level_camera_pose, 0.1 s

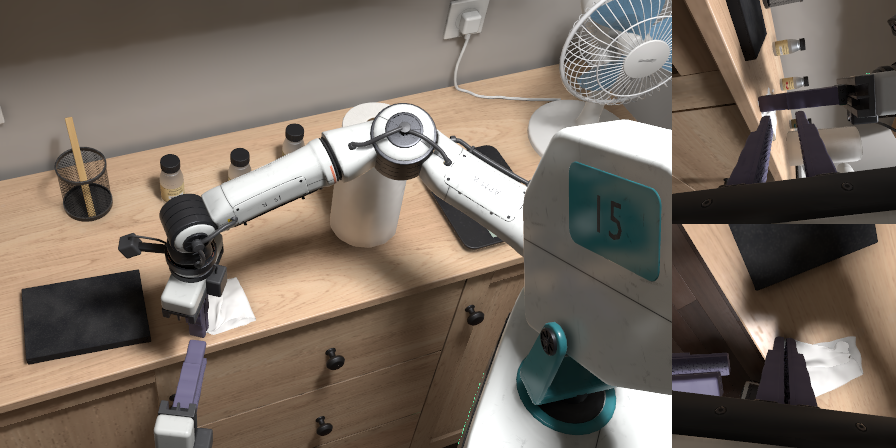R -115 1109 726, 1 100 5, 23 -5 97, 2. L -110 1078 652, 8 8 99, 1 -100 8, 30. Camera 1962, 7 76 65, 100 -9 0
R471777431501600505523495597002 L473770413508508599501400508030

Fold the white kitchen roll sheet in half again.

R471778432502600507523493597005 L472770413
